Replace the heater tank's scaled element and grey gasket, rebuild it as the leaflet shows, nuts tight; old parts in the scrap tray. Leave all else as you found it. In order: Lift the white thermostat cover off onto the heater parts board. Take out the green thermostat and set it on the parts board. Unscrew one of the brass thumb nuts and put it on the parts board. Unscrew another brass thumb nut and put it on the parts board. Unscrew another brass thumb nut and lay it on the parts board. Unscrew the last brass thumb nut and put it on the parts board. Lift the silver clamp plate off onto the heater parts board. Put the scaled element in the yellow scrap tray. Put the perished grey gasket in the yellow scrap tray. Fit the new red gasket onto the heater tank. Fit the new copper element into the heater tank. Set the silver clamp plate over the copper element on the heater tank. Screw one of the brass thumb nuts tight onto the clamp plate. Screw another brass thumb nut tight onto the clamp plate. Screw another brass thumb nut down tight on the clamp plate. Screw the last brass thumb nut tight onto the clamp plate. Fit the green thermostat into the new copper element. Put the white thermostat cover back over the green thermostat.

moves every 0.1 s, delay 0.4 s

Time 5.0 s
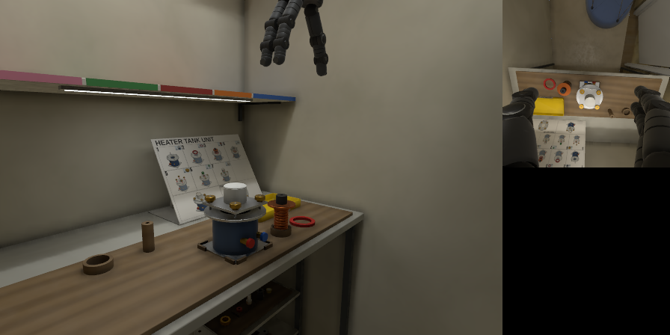C510 R525474408500600500432500426153t500408677i515590678m485590678e633383415

R495505500t500502500i500498500m500498500e496497498
R490514504t500511500i500489500m500489500e491492494
R485523508t500512500i500488500m500488500e485491492
R481530510t500511499i500489499m500489499e480500497
R478535512t500508499i500490499m500490499e477513505
R476538514t500506500i500489500m500489500e474521509
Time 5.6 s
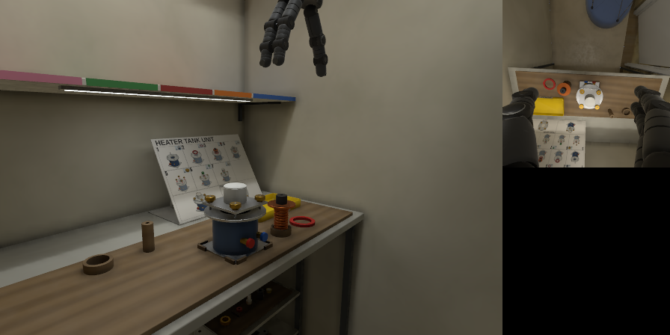C510 R525475409500600500432500426153t500409677i515590678m485590678e632382415

R475541515t500506500i500488500m500488500e472524510
R475540513t500506500i500488500m500488500e472525509
R475540513501499501500t500507500i500488500m500488500e472526509
R475540513t500508500i500488500m500488500e472529509
R475539513t500508500i500488500m500488500e473534510
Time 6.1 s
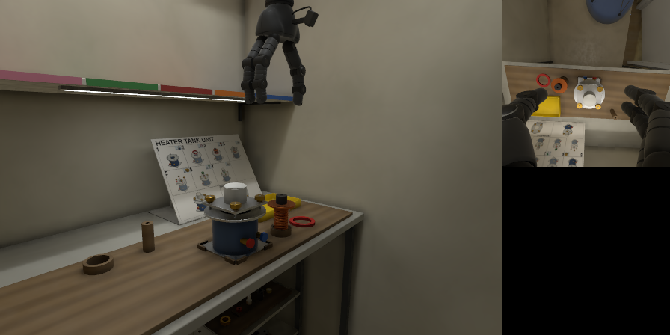C510 R514493416501600500432500426125t500425677i515572678m485572678e620384414

R477538513t500509500i500488500m500488500e474534508
R479534512t500509500i500495500m500495500e476528505
R483528509t500510500i500495500m500495500e480522503
R487521506t500510500e485517502
R491514504t500510500i500498500m500498500
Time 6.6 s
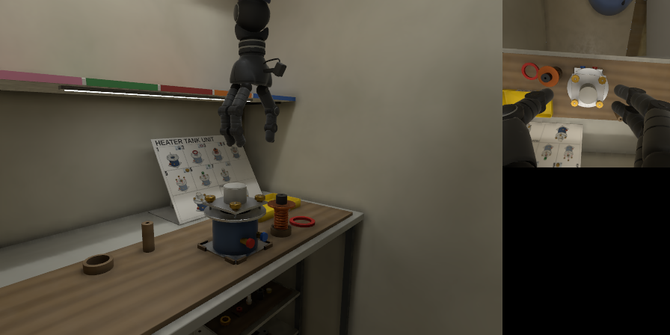C510 R500515424501600500433500426096t500435677i515554678m485554678e604397417

R495506502t500509499i500491499m500491499
Rt500502500i500499500m500499500
Rt500501500i500501500m500501500
hold
hold
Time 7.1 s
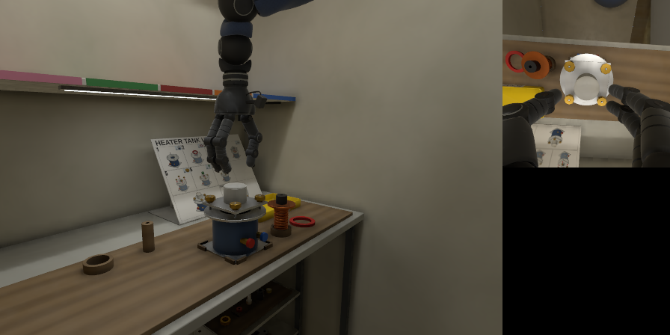C510 R492530430501600500433500426074t500449677i515546678m485546678e594407418

hold
R500498497
R500497496
hold
hold
